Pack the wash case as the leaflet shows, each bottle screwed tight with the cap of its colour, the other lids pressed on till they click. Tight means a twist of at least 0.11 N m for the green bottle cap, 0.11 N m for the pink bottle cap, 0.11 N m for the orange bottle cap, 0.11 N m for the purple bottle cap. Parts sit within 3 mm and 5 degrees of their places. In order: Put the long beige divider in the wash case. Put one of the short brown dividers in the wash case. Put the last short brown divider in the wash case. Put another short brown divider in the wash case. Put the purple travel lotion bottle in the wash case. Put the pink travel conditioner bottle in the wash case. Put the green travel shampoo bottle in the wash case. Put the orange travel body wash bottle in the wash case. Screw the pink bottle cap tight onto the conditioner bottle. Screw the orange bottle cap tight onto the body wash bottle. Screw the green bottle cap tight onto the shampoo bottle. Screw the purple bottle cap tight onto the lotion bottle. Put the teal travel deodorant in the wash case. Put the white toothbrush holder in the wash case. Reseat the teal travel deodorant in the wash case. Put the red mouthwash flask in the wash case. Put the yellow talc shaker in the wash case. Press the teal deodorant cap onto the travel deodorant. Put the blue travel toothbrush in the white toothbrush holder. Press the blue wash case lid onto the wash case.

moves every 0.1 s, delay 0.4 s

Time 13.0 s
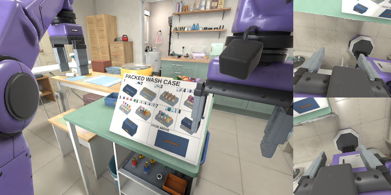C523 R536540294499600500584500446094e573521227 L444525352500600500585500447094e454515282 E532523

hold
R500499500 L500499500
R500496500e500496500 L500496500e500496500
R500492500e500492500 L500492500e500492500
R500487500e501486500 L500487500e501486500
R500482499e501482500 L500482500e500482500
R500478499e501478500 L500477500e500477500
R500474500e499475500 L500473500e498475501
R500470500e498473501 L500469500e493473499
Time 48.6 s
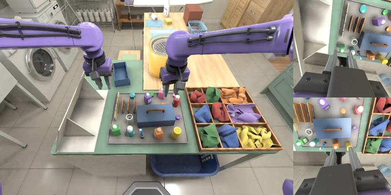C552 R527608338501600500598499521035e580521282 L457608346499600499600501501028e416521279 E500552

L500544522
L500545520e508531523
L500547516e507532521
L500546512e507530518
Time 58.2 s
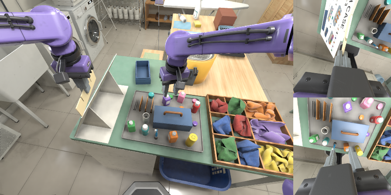C552 R527608338501600500598499521035e582521280 L447591327500600500600500499002e405515260 E500552

L501500500500501500500
hold
hold
hold
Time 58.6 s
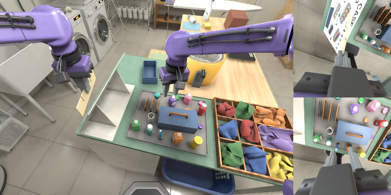C552 R527608338501600500598499521035e580521282 L447591327500600500600500500002e404515258 E500552

hold
R501501501500500500491
R500505504500502500500
R498510509500505500500
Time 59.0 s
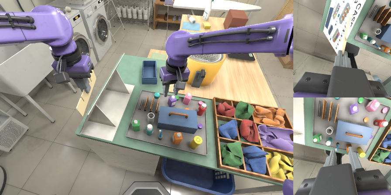C552 R527608338501600500598499521035e581521282 L448591327500600500600500499002e404515259 E500552

R497517517500509500500
R497523524500512500500
R497529530500515500500
R497533534500517500500
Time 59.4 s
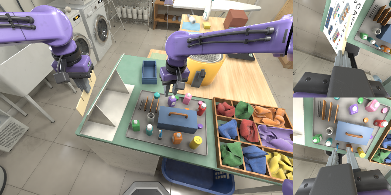C552 R527609338501600500598499520026e580521282 L447591327500600500600500499002e404515259 E500552

R496534536500518500500
R496535537501518500500e480531525
R495535535501517500500
R495536531501516501500
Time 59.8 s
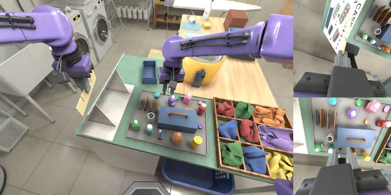C552 R526617347501600499600499505026e575525287 L447591327500600500600500499002e404515259 E500552

R494540525501511501500
R493544519501506500500
R492545515
R492542512
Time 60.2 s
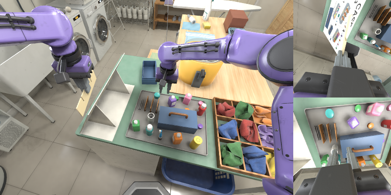C552 R524629359501600499599499484026e567536296 L447591327500600500600500499002e404515259 E500552

R493534510
R495525507
R497514504
hold
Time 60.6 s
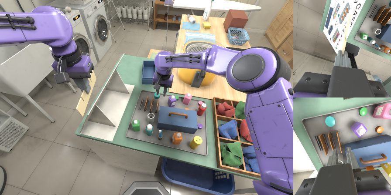C552 R522644365501600499597499476026e561548302 L447591327500600500600500499002e404515259 E500552

hold
hold
hold
hold
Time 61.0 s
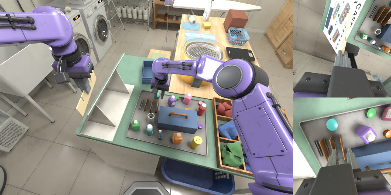C552 R520652368501600499597499476026e557557304 L447591327500600500600500499002e404515259 E500552

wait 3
R500507500
R500516500
R499528501500500501500
R499535502
R499535501
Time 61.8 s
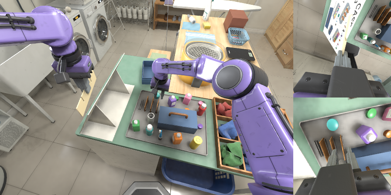C552 R520652368501600500597499477026e557557305 L447591327500600500600500499002e404515259 E500552

R500528500
R500517500
hold
hold
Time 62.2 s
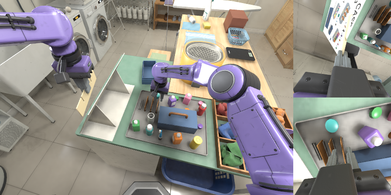C552 R520660368500600499597500477026e556562306 L447591327500600500600500499002e404515259 E500552

hold
R500500500500501500474
Re504500500
hold
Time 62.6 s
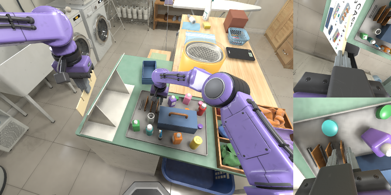C552 R520667368500600499597500477026e554568306 L447591327500600500600500499002e404515259 E500552

R500500499
hold
hold
hold
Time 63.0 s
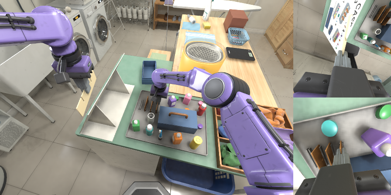C552 R520667368500600500597500476002e554568306 L447591327500600500600500499002e404515259 E500552

R500492500
R500484500
R500472500
R500462499
R501453497e511467495
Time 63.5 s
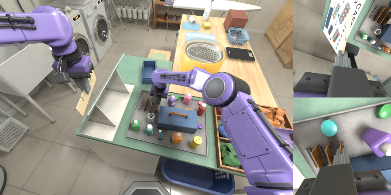C552 R520667368500600499597500476002e555568306 L447591327500600500600500499002e404515259 E500552

R502447495
R502445492
R503445489
R505447486499499500500
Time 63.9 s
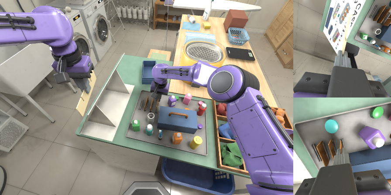C552 R520657368500600500597500476002e556562305 L447591327500600500600500499002e404515259 E500552

R509450483499498500500
R517456477499497500500e525463480
R524460472499496500500e531464477
R528463469500495500500e534465474
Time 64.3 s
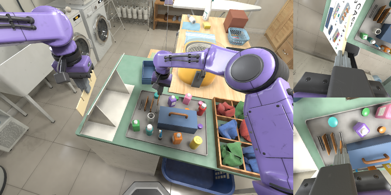C552 R520639365500600500597500476002e560548302 L447591327500600500600500499002e404515259 E500552

R529464467500494499500e534467471
R529464466499494499500e533470468
R529464465499493499500
R529464466499494500500
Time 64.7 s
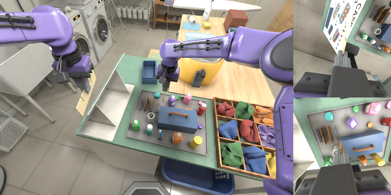C552 R526624358500600500598501479002e568535295 L448591327500600500600500499002e404515259 E500552

R529465468499494500500
R530465468499494500500
R530465467499494499500
R528467467499494499500e530491463
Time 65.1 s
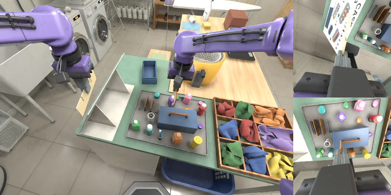C552 R536611346500600501599500487002e579524285 L447591327500600500600500499002e404515259 E500552

R524470469499495499500e527495466
R519476475499495499500
R514482482
R509489490
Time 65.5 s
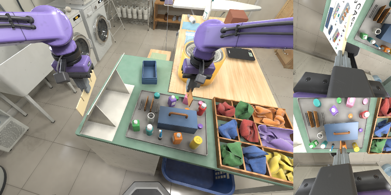C552 R546599335500600501600500494002e590517271 L447591327500600500600500499002e404515259 E500552

R504495496499499500500
hold
R500500500
hold
